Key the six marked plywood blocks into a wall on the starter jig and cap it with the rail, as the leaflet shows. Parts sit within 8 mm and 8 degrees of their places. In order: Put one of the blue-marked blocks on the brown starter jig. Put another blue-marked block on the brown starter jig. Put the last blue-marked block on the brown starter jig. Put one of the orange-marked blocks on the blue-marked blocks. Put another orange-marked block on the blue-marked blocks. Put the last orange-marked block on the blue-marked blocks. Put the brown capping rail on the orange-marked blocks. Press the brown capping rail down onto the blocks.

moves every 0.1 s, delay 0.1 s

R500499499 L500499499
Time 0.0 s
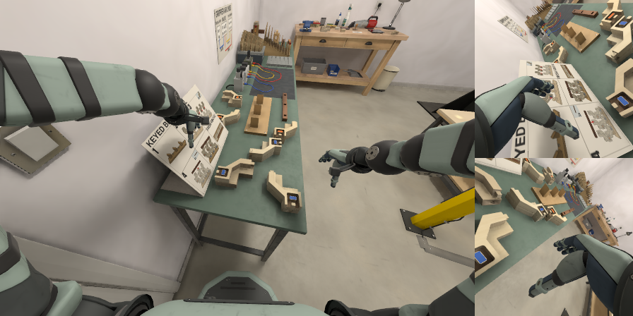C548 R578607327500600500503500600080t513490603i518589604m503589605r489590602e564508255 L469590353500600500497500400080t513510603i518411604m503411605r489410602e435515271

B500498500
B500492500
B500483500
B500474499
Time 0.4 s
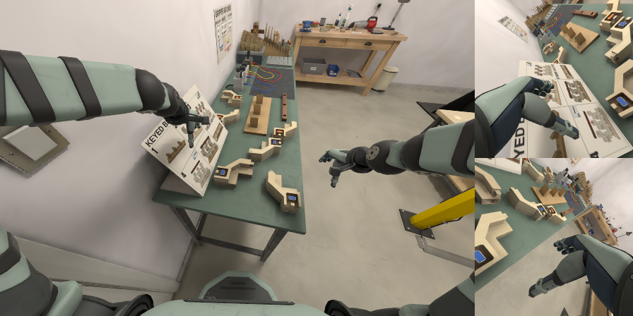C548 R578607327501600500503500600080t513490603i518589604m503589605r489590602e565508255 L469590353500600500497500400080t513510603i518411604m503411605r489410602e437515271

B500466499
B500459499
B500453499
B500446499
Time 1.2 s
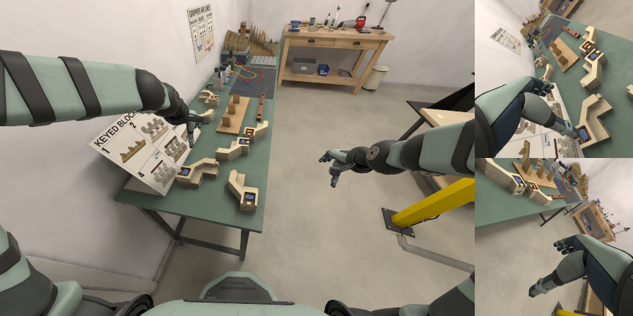C548 R578607327500600500503500600080t513490603i518589604m503589605r489590602e564508255 L469590353500600500497500400080t513510603i518411604m503411605r489410602e436515271

B500432499
B500431499
B500433498
B500435498
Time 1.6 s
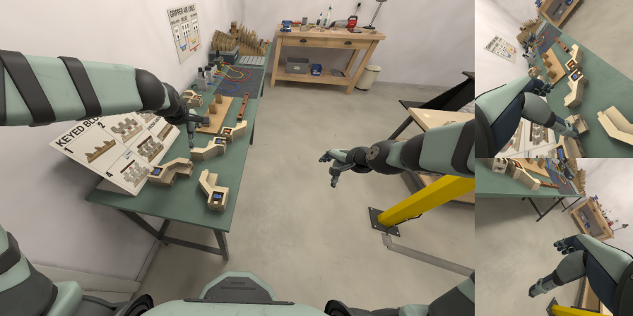C548 R578607327500600500503500600080t513490603i518589604m503589605r489590602e564508255 L469590353500600500497500400080t513510603i518411604m503411605r489410602e435515271

B500439499
B500443499
B500449499
B500455499
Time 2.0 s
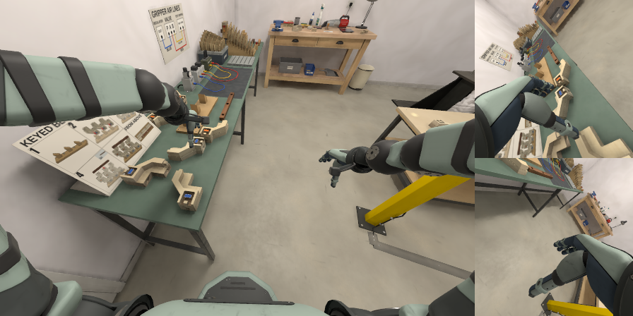C548 R578607327500600500503500600080t513490603i518589604m503589605r489590602e563508255 L468590353500600500497500400080t513510603i518411604m503411605r489410602e435515271

B500463500
L497500499 B500471500
B500478500
B500486499
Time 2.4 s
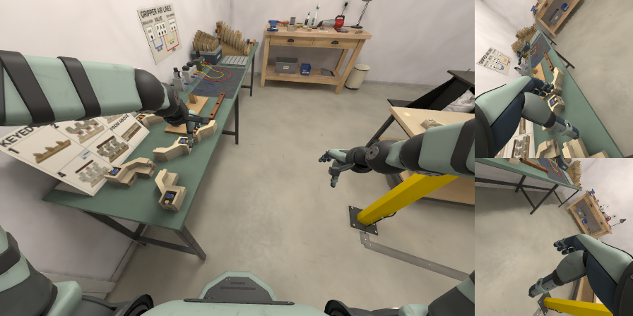C548 R577607327500600500503500600080t513490603i518589604m503589605r489590602e563508255 L468590353500600500497500400080t513510603i518411604m503411605r489410602e435515271

B500494500
B501496504
B504493510
B507487517
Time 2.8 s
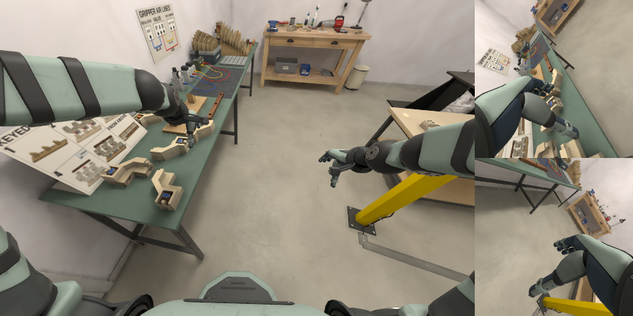C548 R578607327500600500503500600080t513490603i518589604m503589605r489590602e565508256 L469590353500600500497500400080t513510603i518411604m503411605r489410602e436515271

B511481523
B514475530
B517470536
B519466542
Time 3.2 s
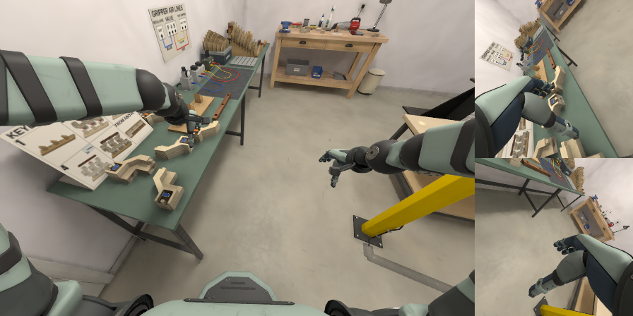C548 R578607327500600500503500600080t513490603i518589604m503589605r489590602e564508256 L469590353500600500497500400080t513510603i518411604m503411605r489410602e436515271

B522461548
B525457554
B528453559
B531449563
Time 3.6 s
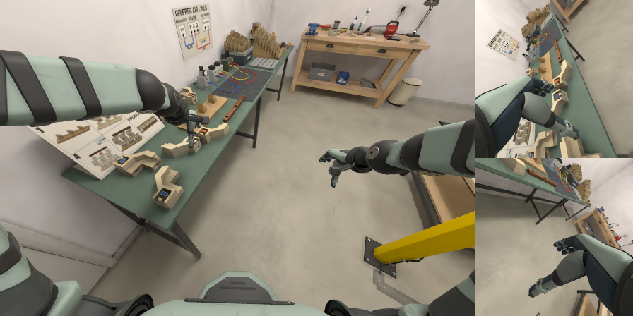C548 R578607327500600500503500600080t513490603i518589604m503589605r489590602e564508256 L469590354500600500497500400080t513510603i518411604m503411605r489410602e436515272

B532447567
B534444570
B535442573
B537440576
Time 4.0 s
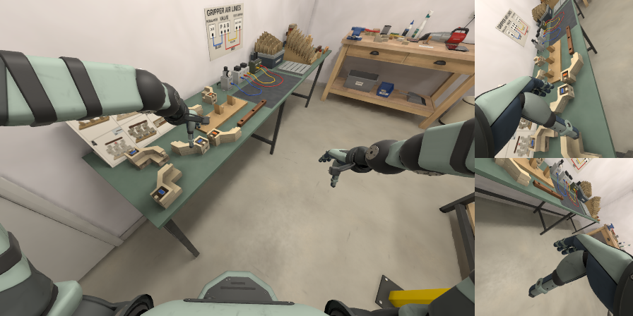C548 R578607327500600500503500600080t513490603i518589604m503589605r489590602e564508256 L469590353500600500497500400080t513510603i518411604m503411605r489410602e436515271

B538439578
B539436580
B540435581
B540435582
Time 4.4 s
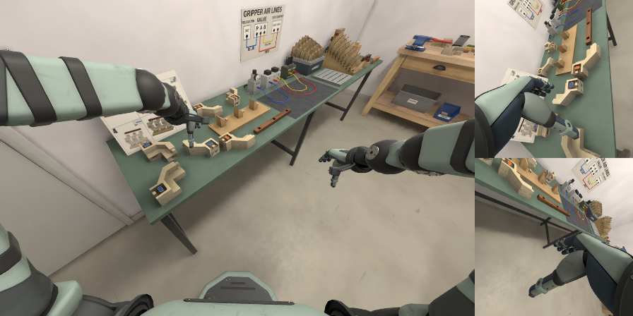C548 R578607327500600500503500600080t513490603i518589604m503589605r489590602e564508256 L469590354500600500497500400080t513510603i518411604m503411605r489410602e436515271

B540437581
B539437579
B538438577
B537440576
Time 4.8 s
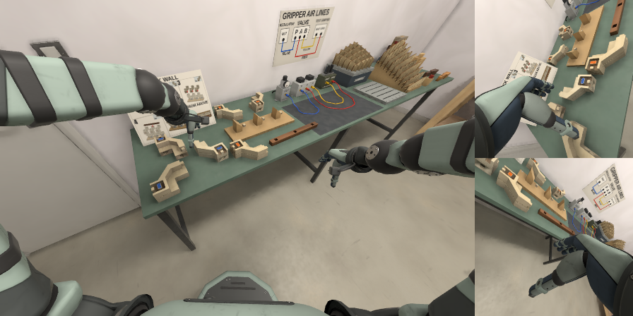C548 R578607327500600500503500600080t513490603i518589604m503589605r489590602e563508255 L468590353500600500497500400080t513510603i518411604m503411605r489410602e435515271

B536442575
B534445570
B532447566
B530449563
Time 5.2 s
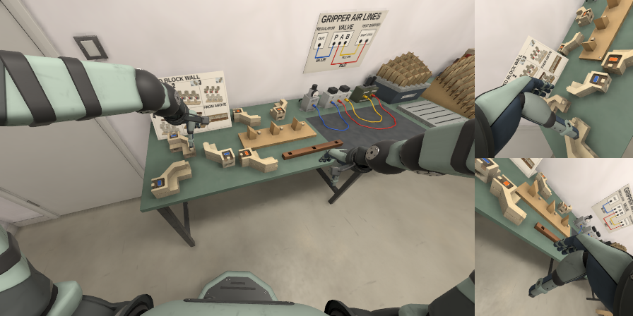C548 R578607327500600500503500600080t513490603i518589604m503589605r489590602e563508255 L468590353500600500497500400080t513510603i518411604m503411605r489410602e435515271

B527453559
B525457553
B522462547
B520466542
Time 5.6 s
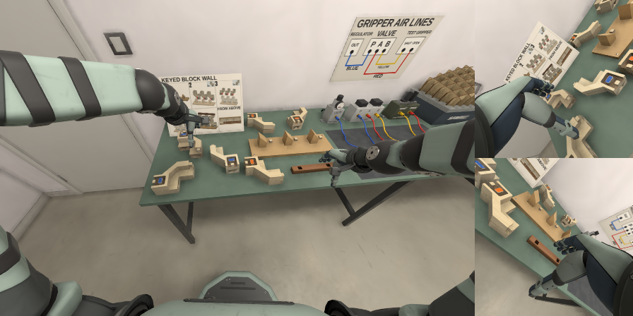C548 R578607327500600500503500600080t513490603i518589604m503589605r489590602e563508255 L468590353500600500497500400080t513510603i518411604m503411605r489410602e435515271

B517471536
B513476530
B510481524
B507486517
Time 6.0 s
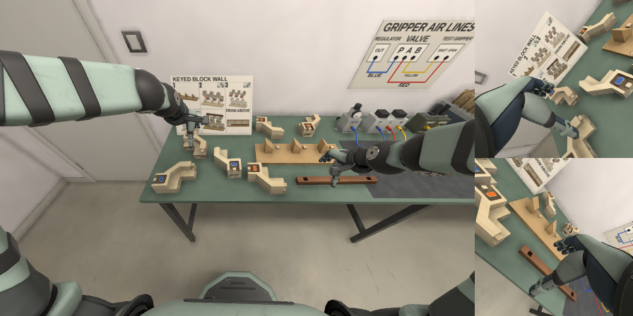C548 R578607326500600500503500600080t513490603i518589604m503589605r489590602e563508255 L468590353500600500497500400080t513510603i518411604m503411605r489410602e435515270

B504492509
hold
hold
hold
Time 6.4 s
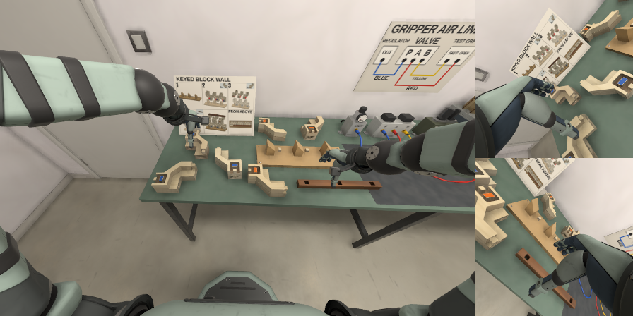C548 R578607327500600500503500600080t513490603i518589604m503589605r489590602e564508255 L468590353500600500497500400080t513510603i518411604m503411605r489410602e435515270

R500497499 L500497499
R501492500e500493502 L501492499e501493502
R500485499e500485503 L500485499e500485502
R499479499e500479502 L500478499e500480502
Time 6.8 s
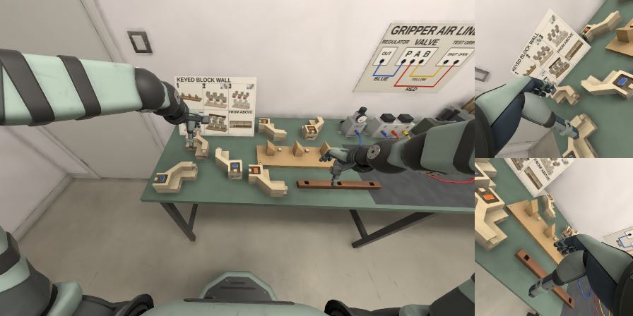C548 R578607327500600500503500600080t513490603i518589604m503589605r489590602e564508255 L469589353500600500497500400080t513510603i518411604m503411605r489410602e435515270

R499474498e499478499 L499474499e501478500
R500472499e499478498 L499473499e501478499
R500475499e500479500 L500475499e501479500
R500479499e500480502 L500478499e500480501
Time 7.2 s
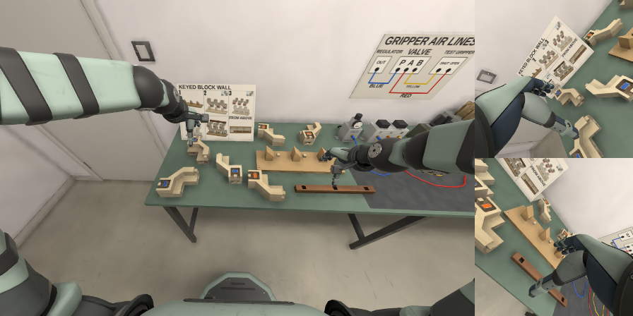C548 R578605327500600500503500600080t513490603i518589604m503589605r489590602e563508254 L469588353500600500497500400080t513510603i518411604m503411605r489410602e436514270

R500479499e500480502 L500479499e500480502
R500478499e500479502 L500479499e500479502
R499479499e501479502 L500480498e501479502
R499479499e500479502 L499479498e501479501
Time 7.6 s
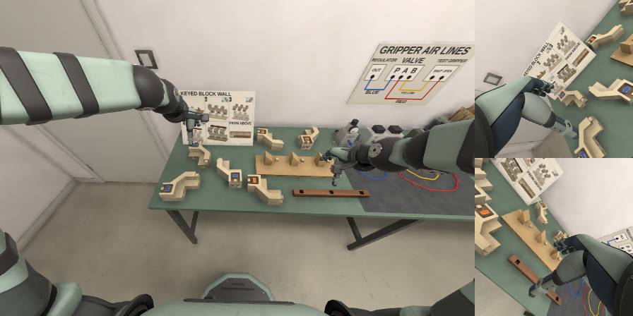C548 R578605327500600500503500600080t513490603i518589604m503589605r489590602e563508254 L469588353500600500497500400080t513510603i518411604m503411605r489410602e436514270

R500478498e500480502 L499478499e501480501
R500479499e500480502 L500478499e500480502
R500480499e501480503 L500479499e500480502
R500481499e501480504 L500481499e500480503
